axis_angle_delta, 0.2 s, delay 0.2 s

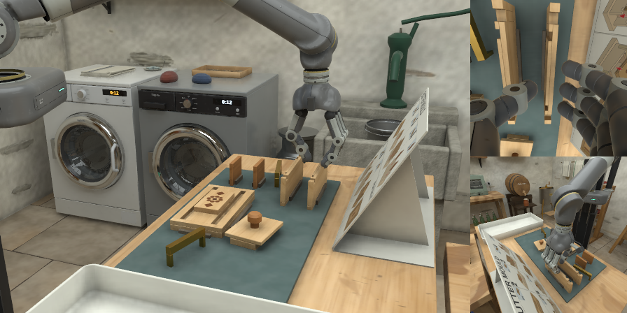R 764 106 119, 5 -3 -100, 94 -35 6, 27, tips 0 -27 176, 30 24 178, 0 24 178, -30 24 178. Base. Camera 570 -1037 502, 0 95 -32, 100 0 -1

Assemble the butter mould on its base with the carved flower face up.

position: 0.8 0.3 -0.5; rotation: 0.42 -0.90 0.07 0.8; gripper: 2.7; thumb: 0.0 0.0 0.0; index: 0.0 0.0 0.0; middle: 0.0 0.0 0.0; ring: 0.0 0.0 0.0
base: 0.0 0.0 0.0
